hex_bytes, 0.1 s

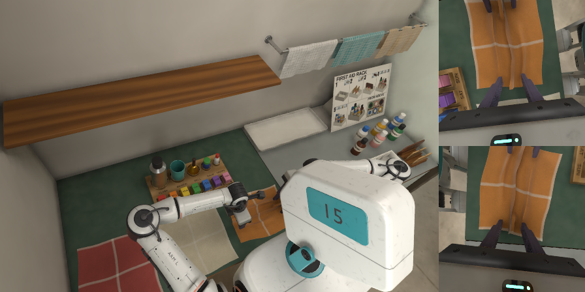R 378 1015 499, -19 98 -8, -38 0 92, 52. L 194 1014 423, 19 98 8, 38 0 -92, 52. Base. Camera 1792, 9 79 61, 99 -12 0

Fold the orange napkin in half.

8027FF8118008008009797FF7FF80E800800800970800800800
